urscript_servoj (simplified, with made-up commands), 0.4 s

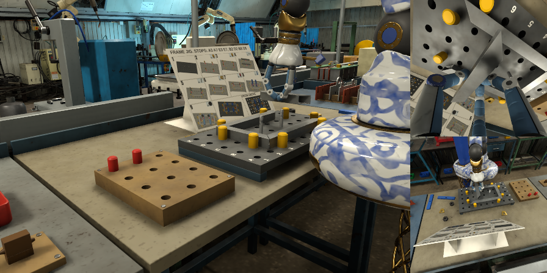R joints 62 9 1 135 5 29 -111, 228 -294 131, 9 -8 -99, 71 70 1, 16, tips 0 -27 147, 6 8 143, -9 8 143. Torso joints 594. Base. Camera 432 638 298, 2 -96 -29, -100 -1 -2
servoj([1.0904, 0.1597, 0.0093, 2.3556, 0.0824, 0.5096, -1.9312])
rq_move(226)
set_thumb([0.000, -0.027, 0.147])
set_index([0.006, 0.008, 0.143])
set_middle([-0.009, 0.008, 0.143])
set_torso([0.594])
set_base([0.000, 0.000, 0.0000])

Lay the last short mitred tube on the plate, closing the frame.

servoj([1.2183, 0.2037, -0.0309, 2.3165, 0.1227, 0.5138, -2.1320])
rq_move(253)
set_thumb([0.000, 0.002, 0.132])
set_index([0.005, -0.012, 0.136])
set_middle([-0.009, -0.009, 0.138])
set_base([0.000, 0.000, 0.0003])
